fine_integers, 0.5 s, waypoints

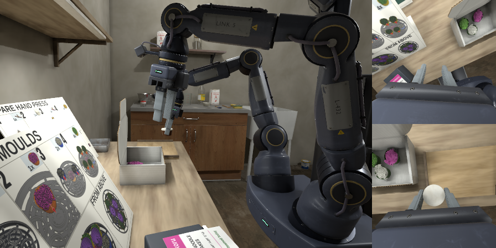R 475 -367 126, 26 1 -97, 4 -100 0, 51. L 503 110 263, 15 -8 -99, -50 -87 0, 40. Base. Camera 515 718 346, -11 -98 -17, -99 11 3
47495,-36740,12592,-31103,-550,-4070,5116,50290,11016,26259,29831,-7925,2520,4011,0,0,0

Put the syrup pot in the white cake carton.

54157,-24274,11440,-31101,-557,-4106,4867,50296,11034,26254,29833,-7928,2518,4011,1,-1,-1
